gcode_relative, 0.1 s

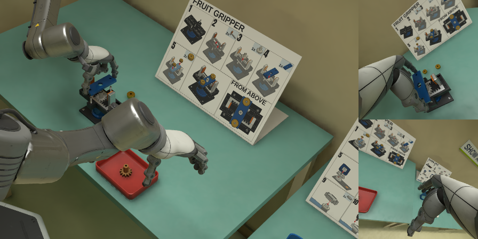R 472 -458 255, 0 0 -100, 100 0 0, 104, tips 9 -10 133, 25 112 135, 7 113 135, -11 113 131. L 484 4 129, 1 1 -100, -93 -37 -2, 63, tips 10 3 134, 16 -104 135, 7 -48 68, -11 -47 60. Base. Camera 92 -1075 1132, 38 60 -70, 89 -45 9

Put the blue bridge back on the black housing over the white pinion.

T1 G91 G1 X-0.1 Y0.6 Z0.3
T2 G91 G1 X-0.1 Y0.2 Z-4.0 A0.0 B0.0 C0.0 S48.0
